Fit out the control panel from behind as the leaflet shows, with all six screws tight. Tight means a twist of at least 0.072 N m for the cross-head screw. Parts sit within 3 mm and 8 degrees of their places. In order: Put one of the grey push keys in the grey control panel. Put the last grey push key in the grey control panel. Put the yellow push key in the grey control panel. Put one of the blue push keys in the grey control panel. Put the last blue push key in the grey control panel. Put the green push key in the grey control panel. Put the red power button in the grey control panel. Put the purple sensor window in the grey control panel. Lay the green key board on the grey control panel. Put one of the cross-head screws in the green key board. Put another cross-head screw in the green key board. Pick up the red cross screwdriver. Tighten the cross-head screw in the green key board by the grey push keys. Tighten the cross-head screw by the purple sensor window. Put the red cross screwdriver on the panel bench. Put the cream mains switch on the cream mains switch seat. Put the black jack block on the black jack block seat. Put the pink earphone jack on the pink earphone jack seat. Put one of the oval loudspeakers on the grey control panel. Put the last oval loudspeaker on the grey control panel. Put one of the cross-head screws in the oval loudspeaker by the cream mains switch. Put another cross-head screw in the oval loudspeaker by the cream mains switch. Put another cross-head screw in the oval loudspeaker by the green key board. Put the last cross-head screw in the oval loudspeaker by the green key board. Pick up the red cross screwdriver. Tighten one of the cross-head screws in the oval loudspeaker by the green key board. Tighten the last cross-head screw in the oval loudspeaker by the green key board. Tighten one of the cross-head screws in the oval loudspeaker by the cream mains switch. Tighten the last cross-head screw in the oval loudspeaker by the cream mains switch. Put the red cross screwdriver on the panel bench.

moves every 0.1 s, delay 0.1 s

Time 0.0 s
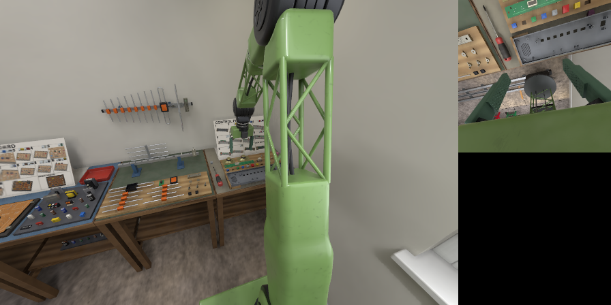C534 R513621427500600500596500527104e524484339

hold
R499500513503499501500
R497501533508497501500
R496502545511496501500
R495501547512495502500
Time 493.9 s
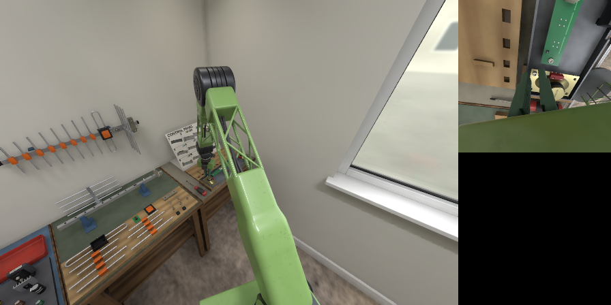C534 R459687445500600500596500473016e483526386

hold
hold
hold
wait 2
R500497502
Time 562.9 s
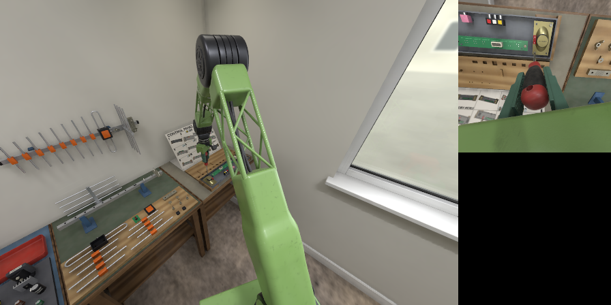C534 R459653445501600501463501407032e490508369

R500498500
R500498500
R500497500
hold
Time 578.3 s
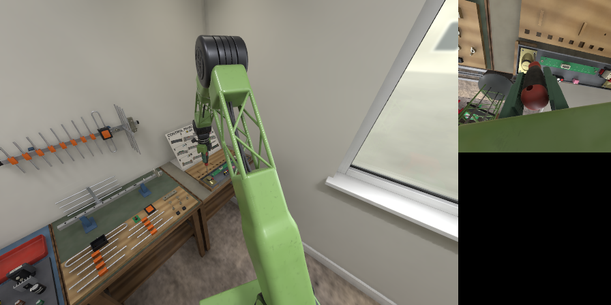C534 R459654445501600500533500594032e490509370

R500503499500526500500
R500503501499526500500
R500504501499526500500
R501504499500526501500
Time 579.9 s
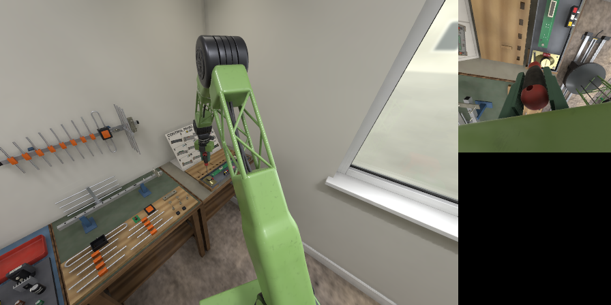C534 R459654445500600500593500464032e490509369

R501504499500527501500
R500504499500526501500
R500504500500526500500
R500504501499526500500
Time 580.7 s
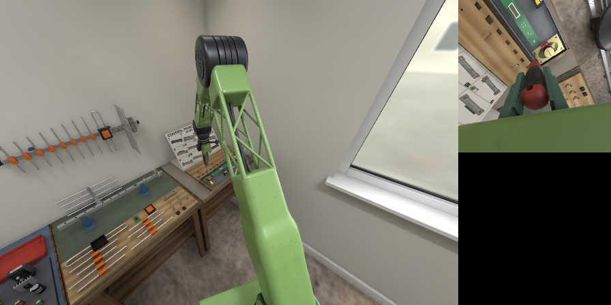C534 R459654445500600500539500408032e490509370

R500504500500526500500
R500504500500527500500
R500504500500527500500
R500503500500526500500
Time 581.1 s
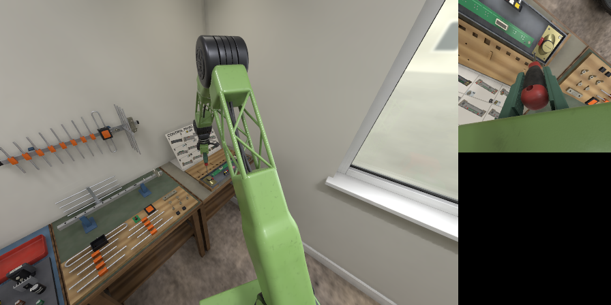C534 R459654445500600500504500400032e490509370

R500503500500523500500
R500500500
R500499500500501500500
R500499500500496500500
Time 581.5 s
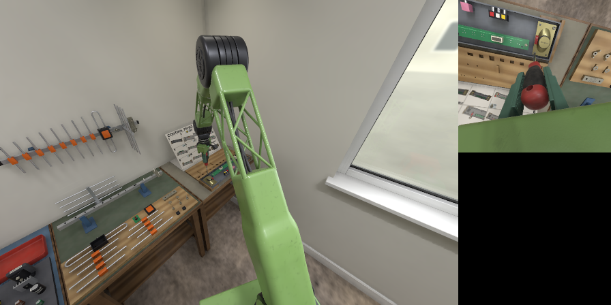C534 R459654445500600500475500403032e490508370

R500499500500496500500
R500498500
R500497500
hold
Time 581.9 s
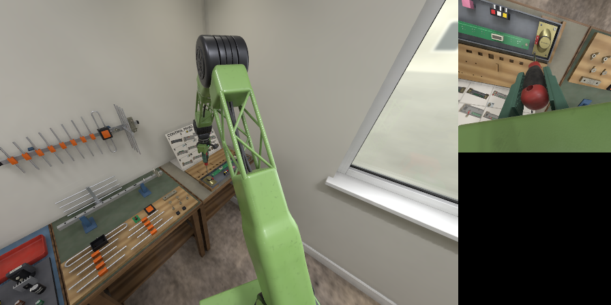C534 R459653445500600500479500402032e490508369

R500498500
hold
hold
hold
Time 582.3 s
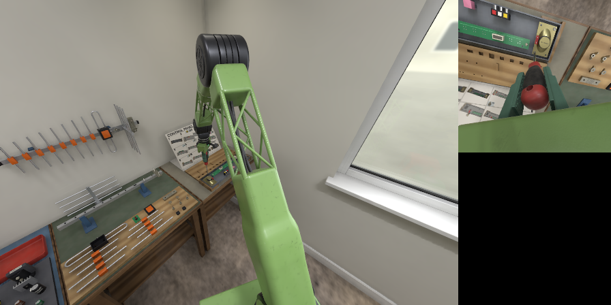C534 R459653445500600500479500402032e490508369

hold
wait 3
R500500500500496500500
R500500500500481500500
R500500500500467500500
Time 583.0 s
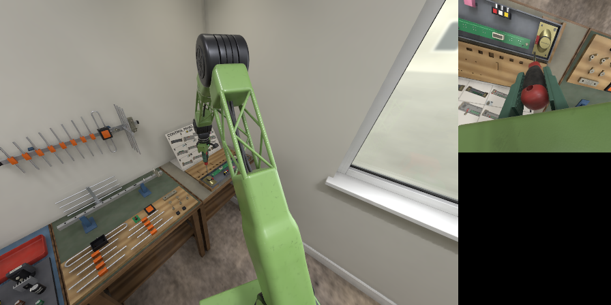C534 R459653445500600500492500400032e490508369

R500500500500462500500
R500499499500461500500
R500499499500461500500
R500500500500461500500
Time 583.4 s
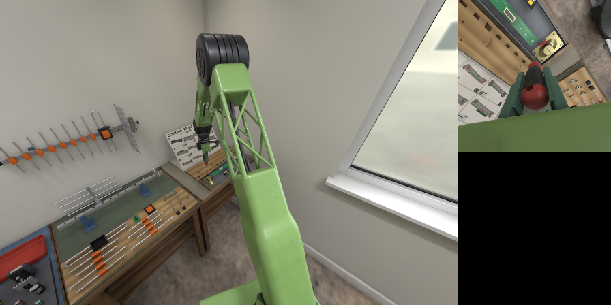C534 R459652445500600500543500410032e490508369

R500500500500461500500
R500500500500461500500
R501500499500461500500
R500500501499460500500
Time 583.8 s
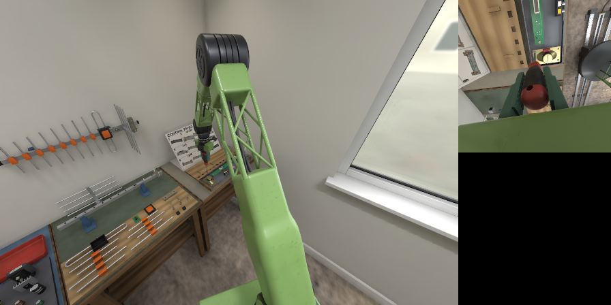C534 R459653445500600500590500457032e491508369

R500499501499460500500
R500500500500461500500
R500500500500461500500
R500500500500461500500
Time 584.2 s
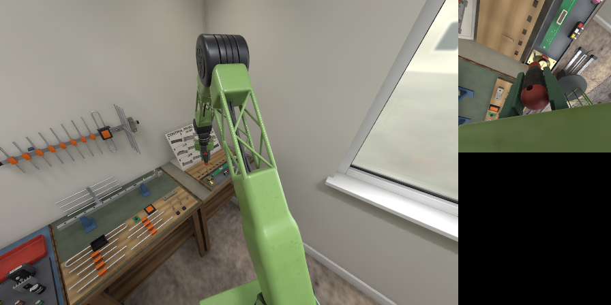C534 R459652445500600500599500517032e490508369

R500500500500461500500
R500499500500460500500
R500500500500460500500
R500500500500461500500
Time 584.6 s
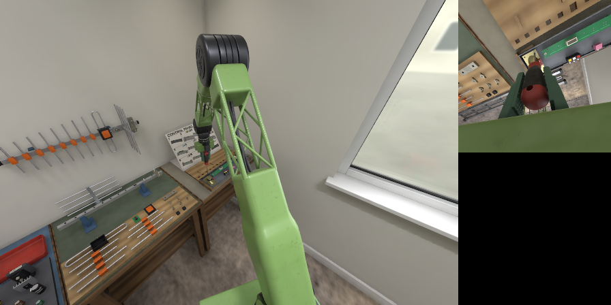C534 R459653445500600500571500570032e490508369

R500499500500461500500
R500499500500461500500
R500500500500464500500
R500500500500479500500
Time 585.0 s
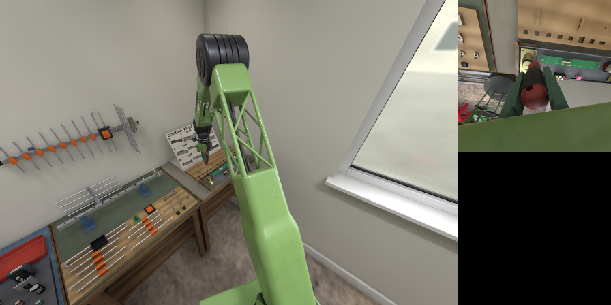C534 R459652445500600500526500596032e490508369

hold
hold
R500500500500500500500
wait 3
R499501500
hold
R500502500
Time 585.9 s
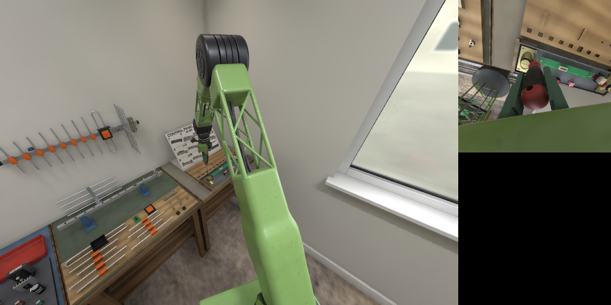C534 R459653445500600500515500599032e490508369

R500502500
R500502500
R500502500
R500502500
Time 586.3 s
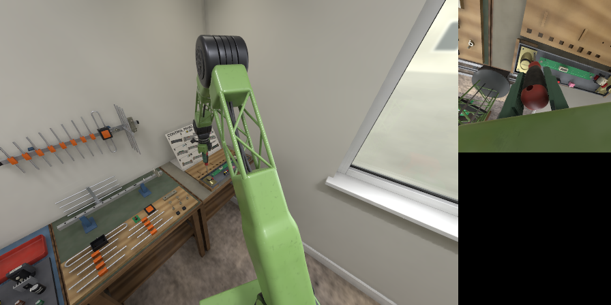C534 R459654445500600500515500599032e490509370

R500503500
hold
R500502500
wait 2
R500503500
hold
R500504500
R500504500500502500500
